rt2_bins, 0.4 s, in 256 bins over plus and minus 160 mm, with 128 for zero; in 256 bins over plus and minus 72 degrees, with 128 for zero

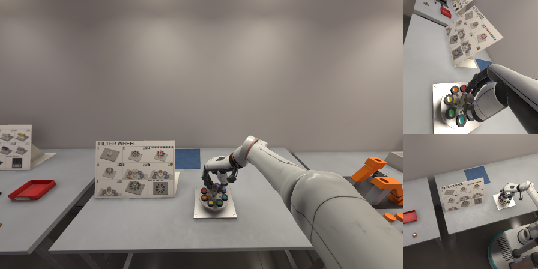R 482 81 110, 0 -1 -100, 67 75 0, 32, tips 22 40 177, 34 93 178, 9 93 178, -14 57 94, -30 56 85. Base. Camera 32 154 629, 88 -2 -47, -3 -100 0

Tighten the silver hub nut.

0 128 128 128 128 128 192 195 128 128 128 128 128 128 128 128 128 128 128 128 128 128 128 128 128 128
